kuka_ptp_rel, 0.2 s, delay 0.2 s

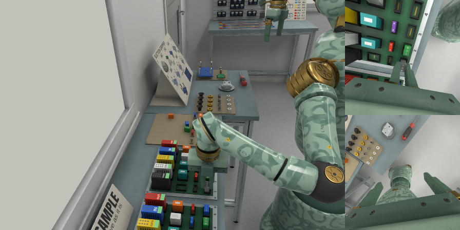R joints 142 35 -92 111 -94 120 -143, 392 -124 304, 0 0 -100, 0 -100 0, 110. L joints 136 131 -111 119 122 -132 -16, 220 570 32, 0 0 -100, -81 -58 0, 13. Torso joints 236. Base. Camera -103 1000 621, 62 -58 -53, -71 -70 -6

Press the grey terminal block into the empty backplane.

R: PTP_REL {A1 -0.03, A2 -0.33, A3 -0.07, A4 -0.31, A5 -0.03, A6 0.02, A7 -0.03}
L: PTP_REL {A1 1.31, A2 0.44, A3 -1.71, A4 -0.79, A5 -1.69, A6 0.65, A7 -1.95}
L: GRIP(0.0)
SET_base({forward -0.1, left -0.2, turn_left 0.05})
